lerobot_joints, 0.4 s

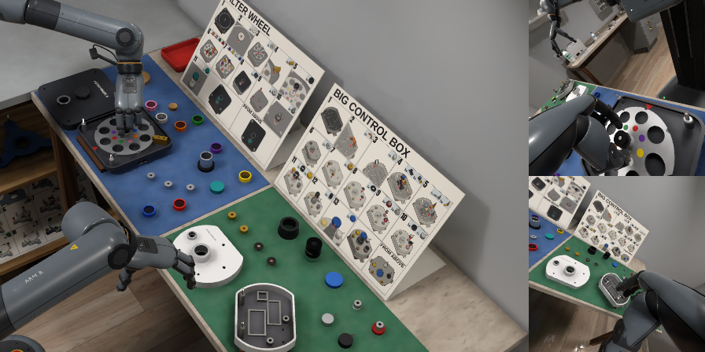R joints 73 121 -59 120 -77 60 -156, 465 -317 1073, 0 0 -100, 100 0 0, 96, tips 17 -13 122, 29 106 123, 6 107 125, -18 107 121. L joints 93 80 -97 91 144 -73 -86, 538 275 921, -1 1 -100, 22 98 1, 21, tips 17 -20 123, 26 -72 125, 6 -44 75, -13 -40 67. Torso joints 575. Base. Camera 291 -1117 2180, 30 64 -71, 93 -35 8
{"right_j1.pos": 72.6, "right_j2.pos": 120.6, "right_j3.pos": -58.8, "right_j4.pos": 119.9, "right_j5.pos": -77.1, "right_j6.pos": 60.1, "right_j7.pos": -156.1, "right_grip.pos": 100, "right_thumb_x.pos": 16.8, "right_thumb_y.pos": -12.6, "right_thumb_z.pos": 122.0, "right_index_x.pos": 29.1, "right_index_y.pos": 106.0, "right_index_z.pos": 123.5, "right_middle_x.pos": 5.6, "right_middle_y.pos": 106.9, "right_middle_z.pos": 124.6, "right_ring_x.pos": -18.0, "right_ring_y.pos": 106.8, "right_ring_z.pos": 121.1, "left_j1.pos": 93.0, "left_j2.pos": 79.5, "left_j3.pos": -96.7, "left_j4.pos": 90.9, "left_j5.pos": 144.3, "left_j6.pos": -72.7, "left_j7.pos": -86.3, "left_grip.pos": 22, "left_thumb_x.pos": 17.0, "left_thumb_y.pos": -20.5, "left_thumb_z.pos": 123.4, "left_index_x.pos": 25.8, "left_index_y.pos": -71.7, "left_index_z.pos": 125.1, "left_middle_x.pos": 5.6, "left_middle_y.pos": -43.7, "left_middle_z.pos": 74.5, "left_ring_x.pos": -13.1, "left_ring_y.pos": -40.3, "left_ring_z.pos": 66.7, "t1.pos": 574.5, "forward.pos": 0.0, "left.pos": 0.0, "turn_left.pos": 0.0}

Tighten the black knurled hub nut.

{"right_j1.pos": 72.5, "right_j2.pos": 120.6, "right_j3.pos": -58.9, "right_j4.pos": 119.9, "right_j5.pos": -77.2, "right_j6.pos": 59.9, "right_j7.pos": -156.0, "right_grip.pos": 100, "right_thumb_x.pos": 16.8, "right_thumb_y.pos": -12.6, "right_thumb_z.pos": 122.0, "right_index_x.pos": 29.1, "right_index_y.pos": 105.9, "right_index_z.pos": 123.5, "right_middle_x.pos": 5.6, "right_middle_y.pos": 106.9, "right_middle_z.pos": 124.6, "right_ring_x.pos": -18.0, "right_ring_y.pos": 106.8, "right_ring_z.pos": 121.1, "left_j1.pos": 99.8, "left_j2.pos": 93.4, "left_j3.pos": -106.1, "left_j4.pos": 111.6, "left_j5.pos": 129.4, "left_j6.pos": -43.4, "left_j7.pos": -43.1, "left_grip.pos": 22, "left_thumb_x.pos": 17.0, "left_thumb_y.pos": -20.6, "left_thumb_z.pos": 123.4, "left_index_x.pos": 26.2, "left_index_y.pos": -71.4, "left_index_z.pos": 125.1, "left_middle_x.pos": 5.6, "left_middle_y.pos": -44.1, "left_middle_z.pos": 73.8, "left_ring_x.pos": -13.3, "left_ring_y.pos": -40.4, "left_ring_z.pos": 65.9, "t1.pos": 575.4, "forward.pos": -0.2, "left.pos": 0.0, "turn_left.pos": 0.0}
